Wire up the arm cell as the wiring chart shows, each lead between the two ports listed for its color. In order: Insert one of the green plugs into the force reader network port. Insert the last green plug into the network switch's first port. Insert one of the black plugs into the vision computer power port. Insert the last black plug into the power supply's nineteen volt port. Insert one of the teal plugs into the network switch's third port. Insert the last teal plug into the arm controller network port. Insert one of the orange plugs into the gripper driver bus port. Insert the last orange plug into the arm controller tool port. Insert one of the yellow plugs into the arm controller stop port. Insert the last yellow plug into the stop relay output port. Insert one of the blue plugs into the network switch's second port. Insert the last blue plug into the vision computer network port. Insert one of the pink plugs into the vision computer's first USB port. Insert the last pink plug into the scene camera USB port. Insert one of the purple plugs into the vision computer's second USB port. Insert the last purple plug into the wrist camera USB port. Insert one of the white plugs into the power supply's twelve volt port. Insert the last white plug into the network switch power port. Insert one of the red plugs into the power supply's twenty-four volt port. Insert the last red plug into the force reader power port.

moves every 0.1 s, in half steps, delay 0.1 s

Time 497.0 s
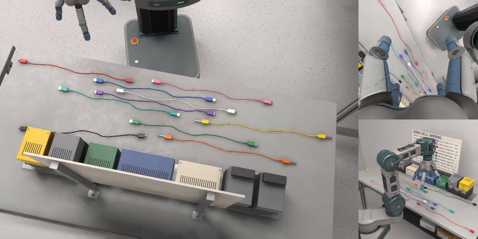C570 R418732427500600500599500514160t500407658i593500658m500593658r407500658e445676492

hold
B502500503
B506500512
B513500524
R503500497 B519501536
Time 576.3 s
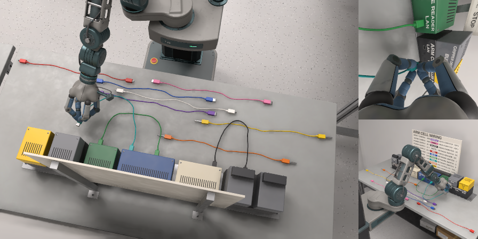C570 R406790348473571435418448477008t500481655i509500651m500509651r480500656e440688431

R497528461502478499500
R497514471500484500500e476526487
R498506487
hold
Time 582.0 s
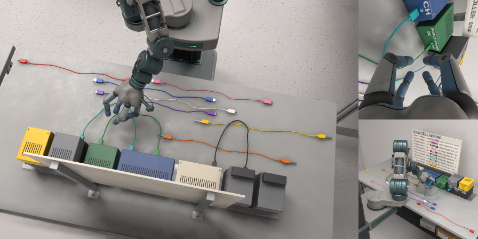C570 R446785352445571457417449523039t500471657i529500657m500529657r471500657e477685420

R608502484501534502500
R606502478498534501500
R604502474498534501500
R602502471498536501500
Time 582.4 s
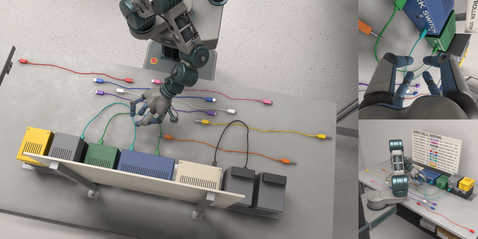C570 R469785349435571471425449543039t500471657i529500657m500529657r470500657e496691408

R597504467498536501500
R590506465500536500500
R580508464500536500500
R569512467498534501500
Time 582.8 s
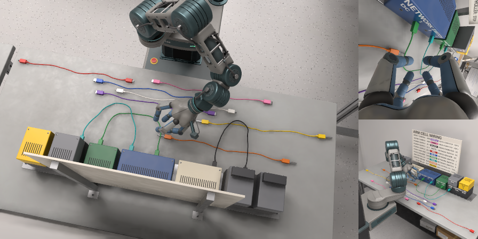C570 R489785343430571490440449562039t500471657i529500657m500529657r470500657e515702392

R559518469499534503500
R541524474499532503500e575550436
R522530480498528501500e554538448
R502534492498522501500e528530463
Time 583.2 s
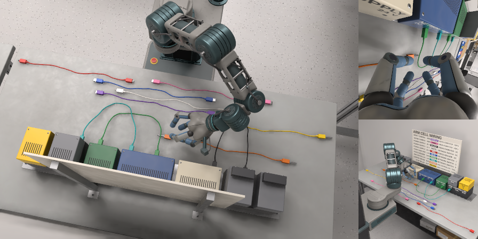C570 R500790337429570508458449575039t500471657i529500657m500529657r470500657e531713379

R488532496498516501500e510520476
R489520498
R496506501500502500500
hold
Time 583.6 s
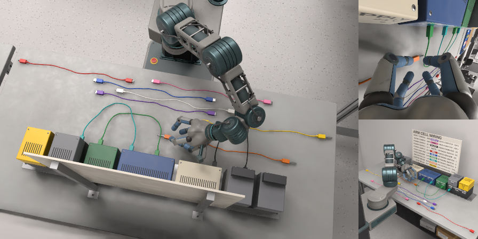C570 R499795336430570514466449579039t500471657i529500657m500529657r470500657e532716376

hold
R490504500
R480510502
R469516504e479488498
